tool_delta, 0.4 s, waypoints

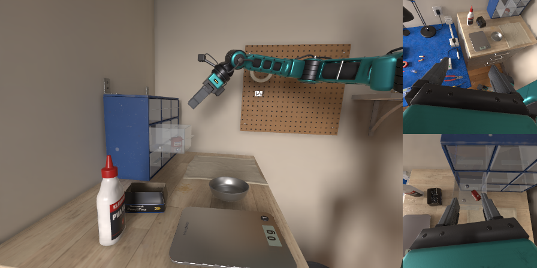R -30 4 681, -69 73 5, -4 -10 99, 52. L 384 -144 59, -65 67 36, 51 4 86, 94. Camera 282, 0 17 99, 100 -3 0

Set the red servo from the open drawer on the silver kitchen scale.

R499509532509476472489 L500500500
